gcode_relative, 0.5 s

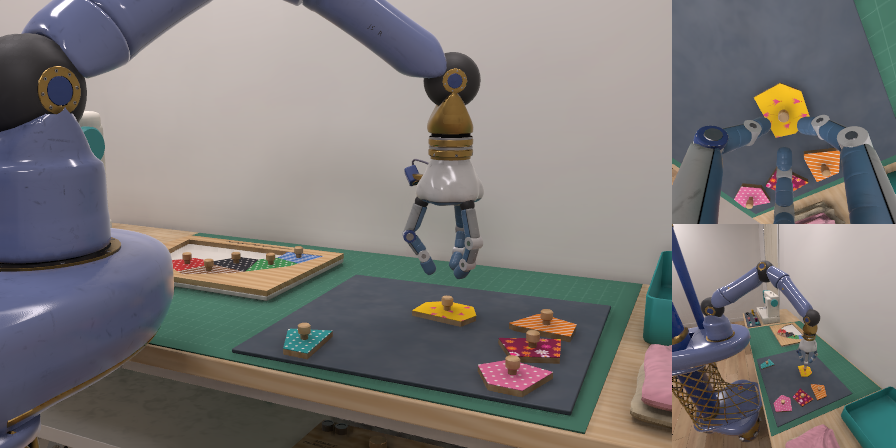R 482 -308 80, 0 -1 -100, 44 -90 1, 33, tips 0 -25 147, 21 12 147, -21 13 146. Base. Camera -479 -627 346, 87 45 -20, 46 -89 -1

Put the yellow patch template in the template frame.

G91 G1 X-1.0 Y0.0 Z-21.1 A0.0 B0.0 C0.0 S34.0
